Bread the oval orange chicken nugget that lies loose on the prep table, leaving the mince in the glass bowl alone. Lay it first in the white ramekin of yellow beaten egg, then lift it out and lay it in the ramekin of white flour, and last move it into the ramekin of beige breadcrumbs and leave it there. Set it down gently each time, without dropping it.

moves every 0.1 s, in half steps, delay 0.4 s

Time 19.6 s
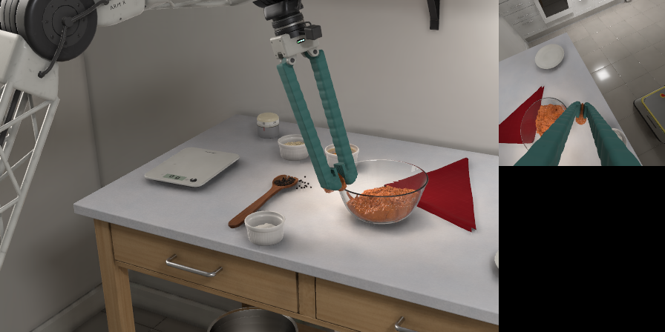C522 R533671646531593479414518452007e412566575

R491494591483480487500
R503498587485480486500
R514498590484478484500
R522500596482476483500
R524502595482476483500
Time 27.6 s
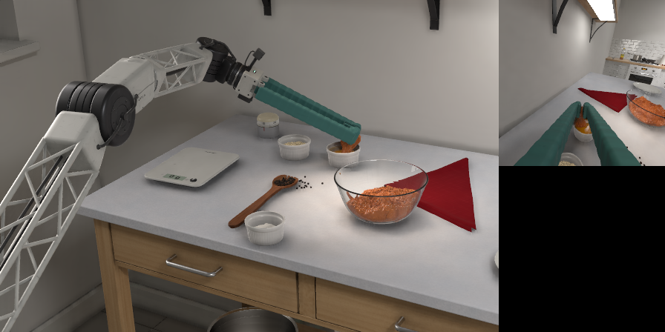C522 R555686750587545480478500403005e412633653

R480452477
R478458465
R470470445
R460486429
R454492416
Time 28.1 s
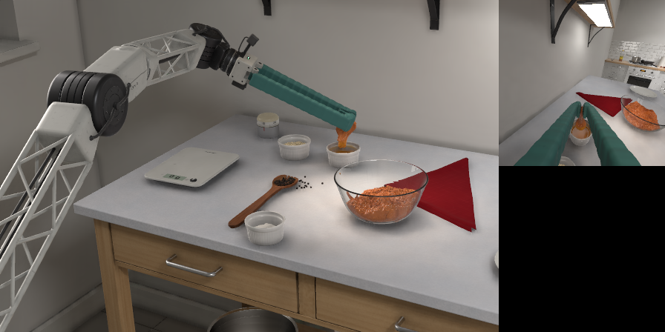C522 R551675747587545480478500402005e409624649

R453494412
R453498412
R455500412
R452500415
R447496414
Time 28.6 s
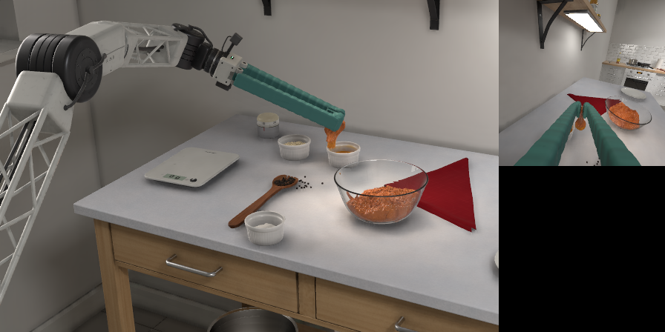C522 R539671725588543482479501402005e400598631

R449496413
R455496412
R457500411
R459502410
R457502413
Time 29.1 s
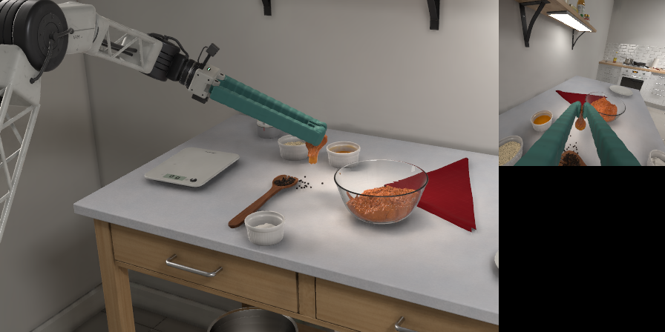C522 R527671704588543482480501402005e390579612

R456500415
R454496414
R452494410
R453494412
R455496418
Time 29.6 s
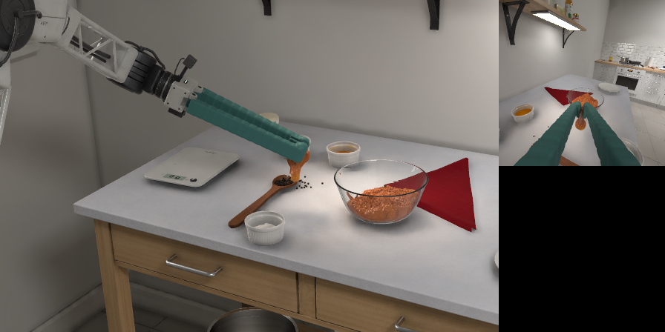C522 R515671681588544482480501402005e382565593

R459498425
R465498431
R476500451
R486500471
R496502489
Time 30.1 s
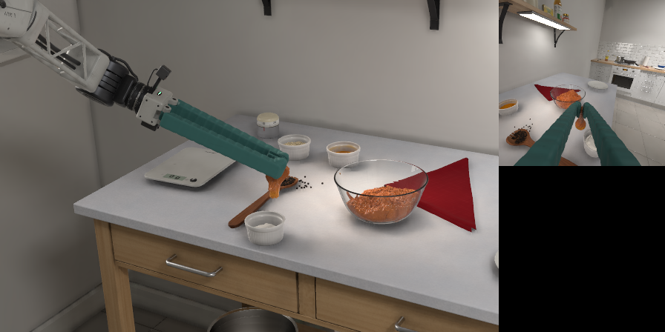C522 R502670656588544482480501402005e374555575

hold
R500500500
hold
R500500500
R500506500
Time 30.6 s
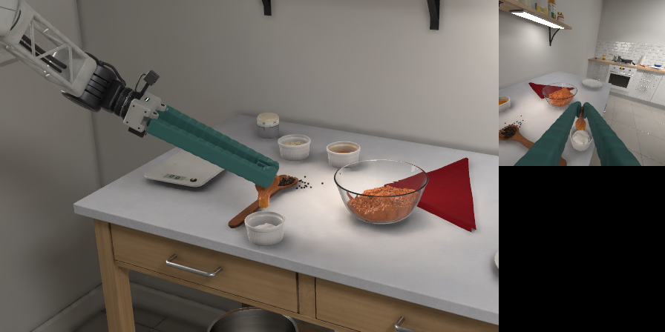C522 R500670651587545481478500402005e371553569

R501514502
R501526502
R501536502
R501544504
R499548504
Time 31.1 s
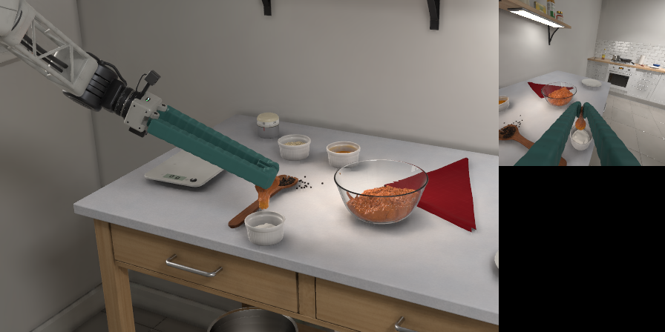C522 R499672651587545480478500403005e372553570

R501544504
R504540505501500502500
R509532508
R512520511
R512512511
